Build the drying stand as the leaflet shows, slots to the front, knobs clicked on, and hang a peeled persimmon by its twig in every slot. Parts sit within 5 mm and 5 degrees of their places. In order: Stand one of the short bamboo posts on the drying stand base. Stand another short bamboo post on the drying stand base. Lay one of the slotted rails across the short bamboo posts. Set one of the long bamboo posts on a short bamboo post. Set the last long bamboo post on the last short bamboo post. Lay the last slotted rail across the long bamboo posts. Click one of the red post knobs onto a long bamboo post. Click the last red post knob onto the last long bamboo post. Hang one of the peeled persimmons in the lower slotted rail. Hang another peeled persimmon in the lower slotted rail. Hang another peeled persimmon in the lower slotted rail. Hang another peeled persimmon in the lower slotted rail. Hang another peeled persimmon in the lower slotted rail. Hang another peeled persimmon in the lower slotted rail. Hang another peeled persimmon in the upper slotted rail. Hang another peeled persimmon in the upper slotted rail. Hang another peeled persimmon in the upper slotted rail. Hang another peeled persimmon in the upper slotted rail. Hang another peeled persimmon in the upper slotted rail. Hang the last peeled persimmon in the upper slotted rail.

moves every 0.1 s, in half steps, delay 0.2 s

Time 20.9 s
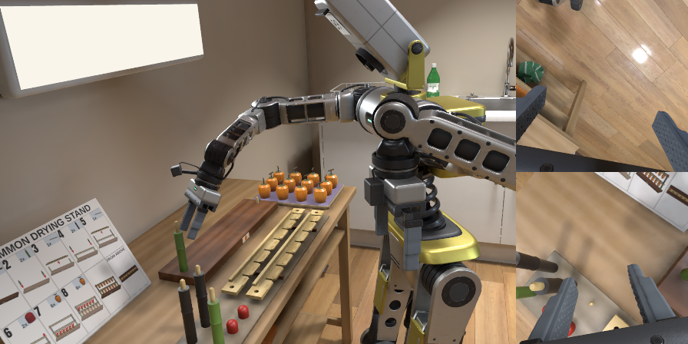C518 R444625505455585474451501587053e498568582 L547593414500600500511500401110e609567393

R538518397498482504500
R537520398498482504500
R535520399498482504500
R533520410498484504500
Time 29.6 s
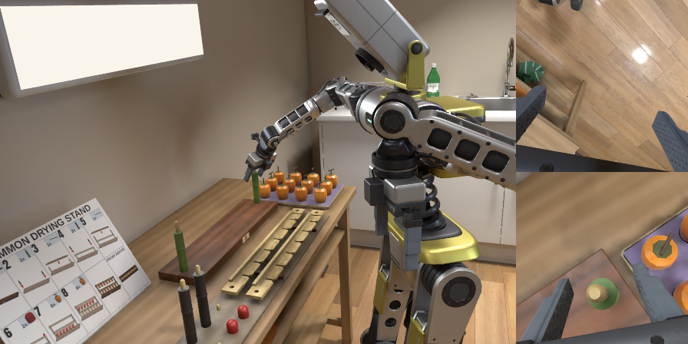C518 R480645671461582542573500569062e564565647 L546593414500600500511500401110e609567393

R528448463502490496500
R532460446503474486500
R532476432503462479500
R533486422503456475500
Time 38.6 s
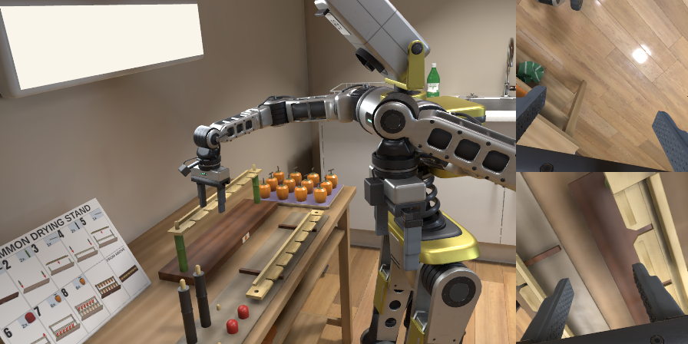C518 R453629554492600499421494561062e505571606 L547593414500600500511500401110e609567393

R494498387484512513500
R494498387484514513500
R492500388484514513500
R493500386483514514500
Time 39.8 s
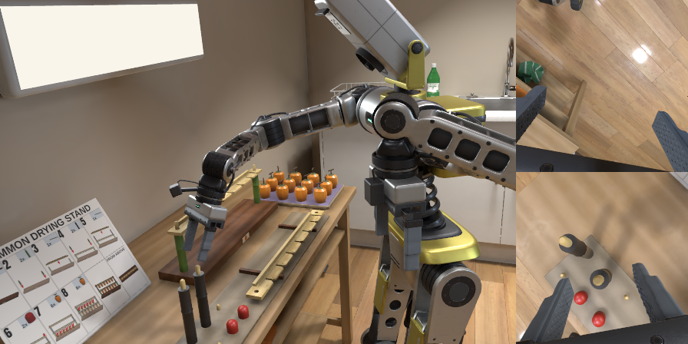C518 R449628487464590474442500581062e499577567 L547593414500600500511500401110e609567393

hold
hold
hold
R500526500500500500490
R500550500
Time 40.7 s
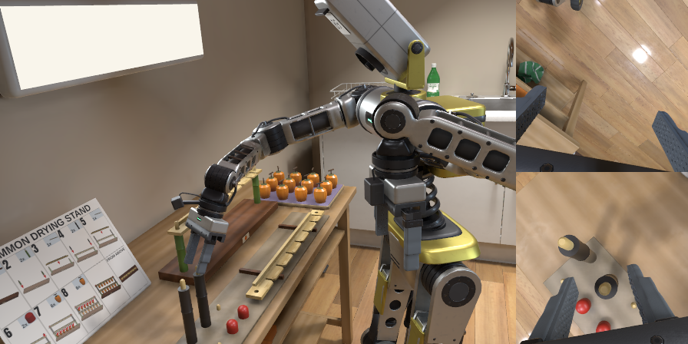C518 R448638486463589474442500581052e500583565 L547593414500600500511500401110e609567393

R501522497
R500508500
hold
hold
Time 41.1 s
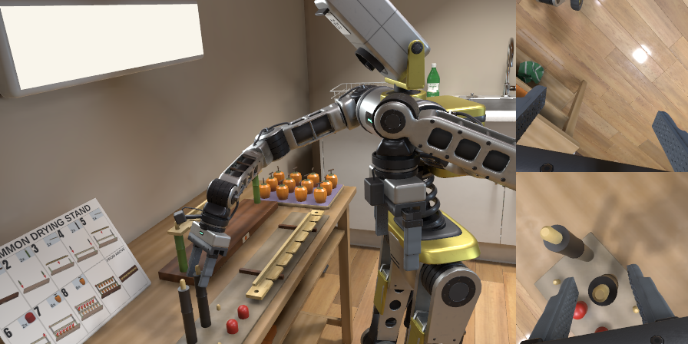C518 R449644486463589474442500581052e501585564 L547593414500600500511500401110e609567393

R500500500500500500460
R500500500500500500460
R500500500500500500460
R500500500500500500490
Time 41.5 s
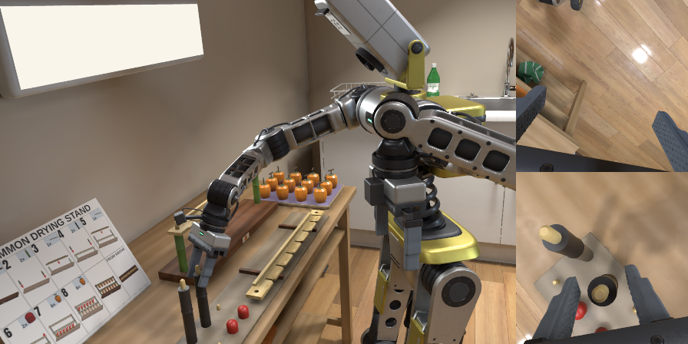C518 R449644486463589474442500581026e501585565 L547593414500600500511500401110e609567393

R498484501500500500490
R499458503500500500490
R495442518500504500500
R489444543500510500500
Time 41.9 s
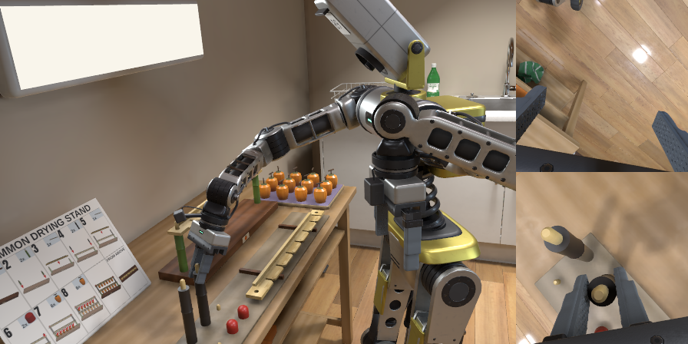C518 R448642486463589474442500581026e501585565 L547593414500600500511500401110e609567393

R483446566500514500500
R479444582500516500500
R478440588500518500500
R476440589500518500500
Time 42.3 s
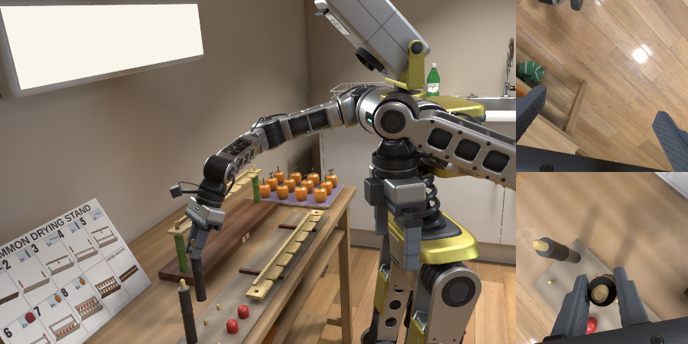C518 R445628499460589477450500586026e499577577 L547593414500600500511500401110e609567393

R476442589502518499500
R476440589502518499500
R478440588500518500500
R479440590500518500500e512468552
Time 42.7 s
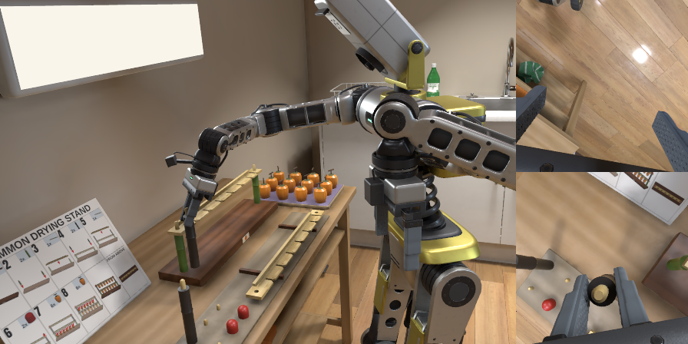C518 R441617516458589482461500592026e499573587 L547593414500600500511500401110e609567393

R477442591500518500500e513464549
R478442588500518500500 Le500500500
R480446580500518500500
R485454565500514500500
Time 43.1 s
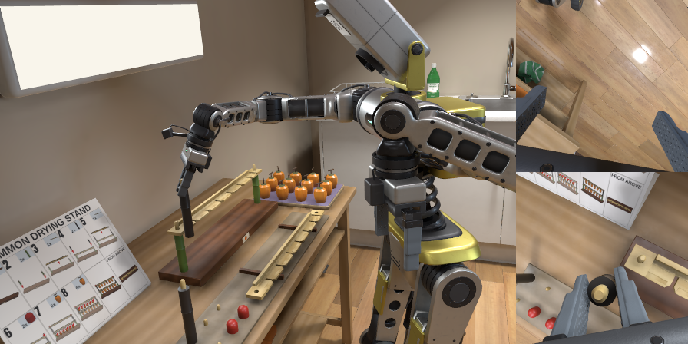C518 R436602538456589489475500597026e503564602 L547593414500600500511500401110e609568392

R489474543502508499500
R493488519
R498498504500502500500
hold
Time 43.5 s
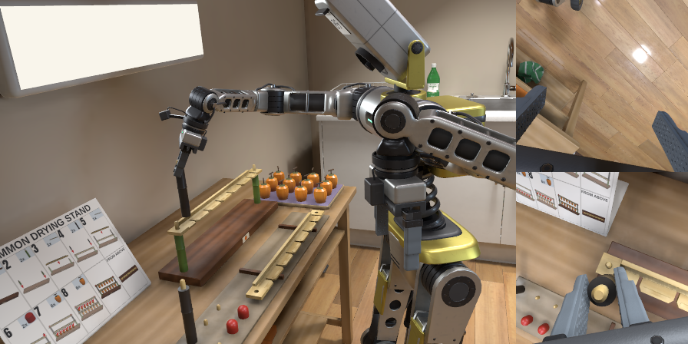C518 R433595548455589492482500598026e504561605 L547593414500600500511500401110e609567393

hold
R477506494
R457514489
R463520491
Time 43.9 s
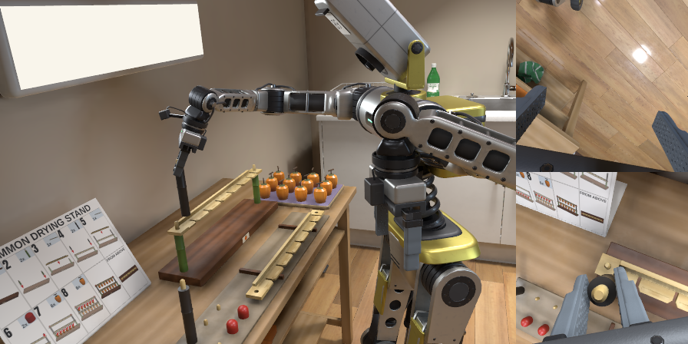C518 R431596548455589492482500598026e504561604 L547593414500600500511500401110e609567393

R481520496
R493522500
R498526501
R500532500
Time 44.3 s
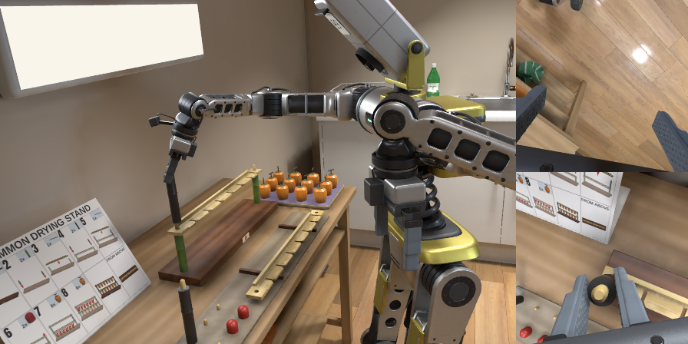C518 R426600546455589492482500598026e502563600 L547593414500600500511500401110e609567393

R502532499
R500520500
R500510500
hold
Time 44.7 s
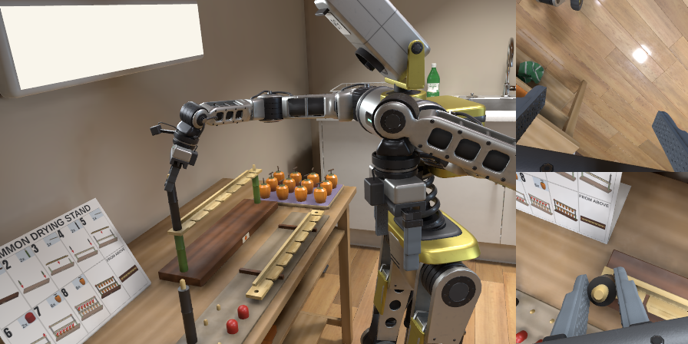C518 R426605546455589492482500598026e502565600 L547593414500600500511500401110e609567393

hold
R500512500501500497526
hold
R500508500500500500500
hold
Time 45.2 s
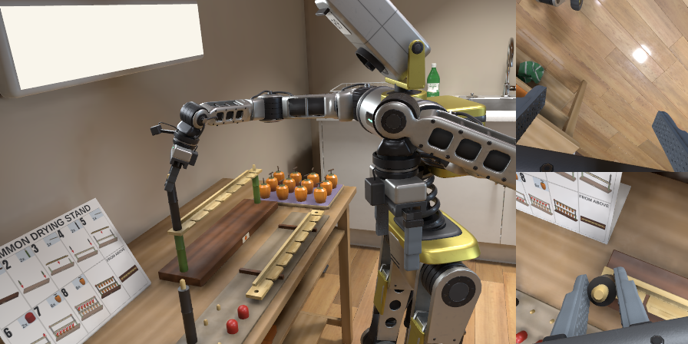C518 R426605546455589492482500598033e502565600 L547593414500600500511500401110e609567393

R503492501
R514472503
R528450503
R551450498498494504500
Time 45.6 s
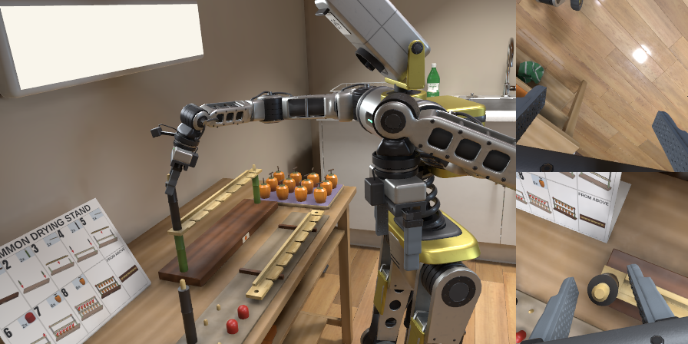C518 R426606546455589492482500598052e503565601 L547593414500600500511500401110e609567393

R568466492497490507500
R571488478495488508500
R560504457495486508500
R538522433495484510500
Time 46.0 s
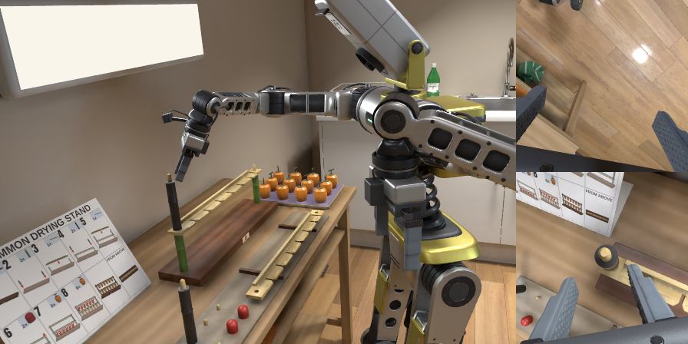C518 R438596545452587489478500597052e507563610 L547593414500600500511500401110e609567393

R517534413496482512500
R503542401495482510500
R494542399493484512500
R491542401493486512500
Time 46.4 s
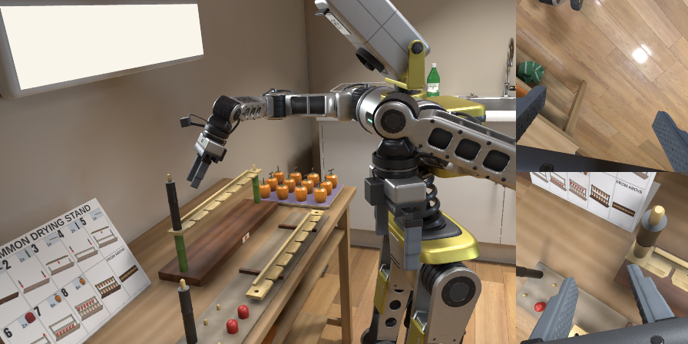C518 R445600533448583481467501595052e505566607 L547593414500600500511500401110e609567393

R494542402495486510500
R493542400496484512500
R493542400494484513500
R492544403493486512500
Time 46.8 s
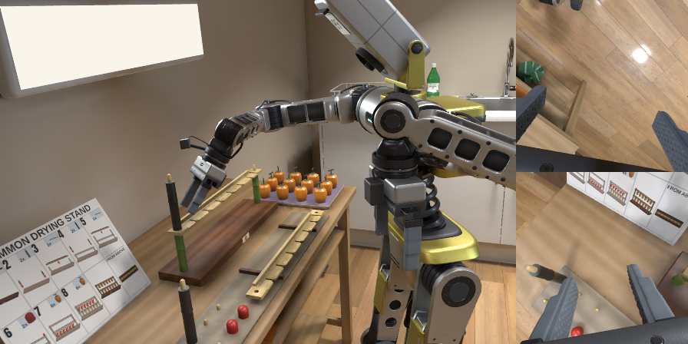C518 R444611508444577470455502590052e500574590 L547593414500600500511500401110e609567393

R492542403495486510500
R491542401496484512500
R493540404494484513500e505522426
R494534421495488510500
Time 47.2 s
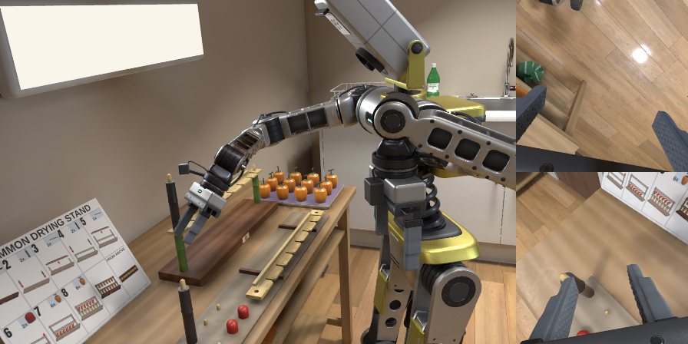C518 R442619489442572462447502585052e499579578 L547593414500600500511500401110e609567393

R495526441497492507500
R497514469498496504500
hold
R498500501
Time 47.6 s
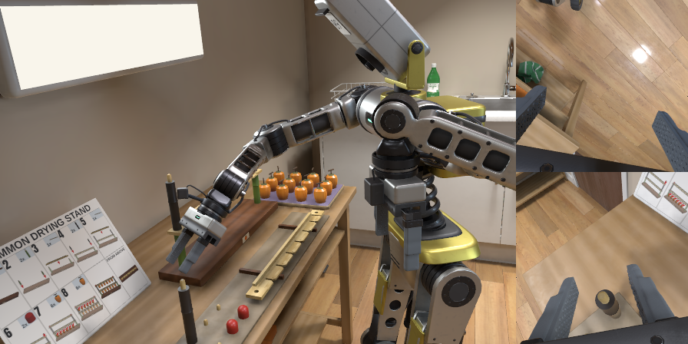C518 R441627471441566454439500579052e501583562 L547593414500600500511500401110e609567393

R500500500
R499504498
R499526498
R500548500
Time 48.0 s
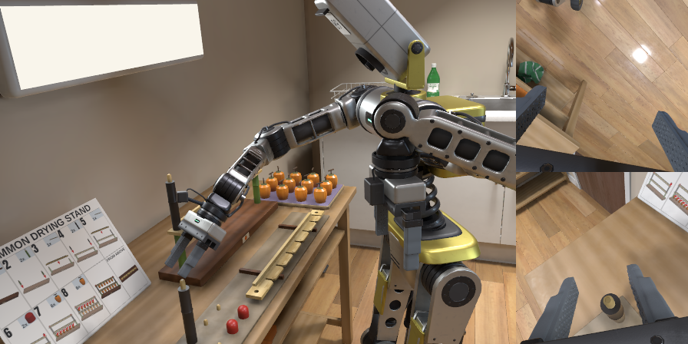C518 R441627470440566454439500579052e501584562 L547593414500600500511500401110e609567393

R500556500
R500550500
R500544500
R500538500
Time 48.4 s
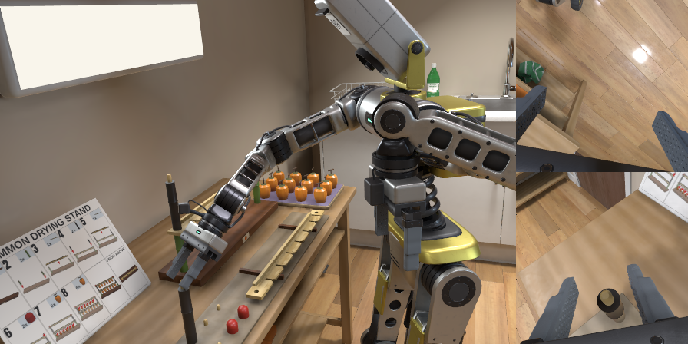C518 R441637470441566454439500579052e503589560 L547593414500600500511500401110e609567393

R500522500
hold
hold
hold
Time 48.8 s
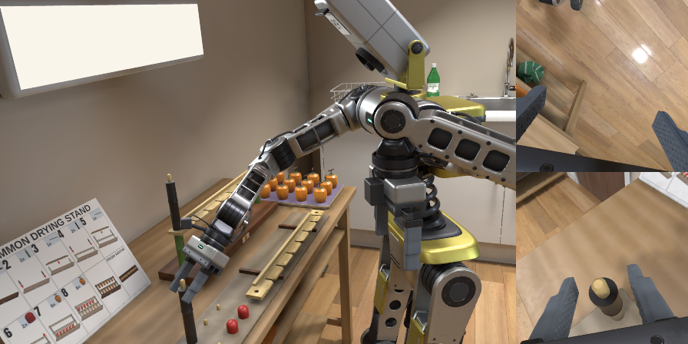C518 R441643470440566454439500579052e504592559 L547593414500600500511500401110e609567393

hold
R500500500500498500460
R500500500500498500460
R498500501500500500463
hold
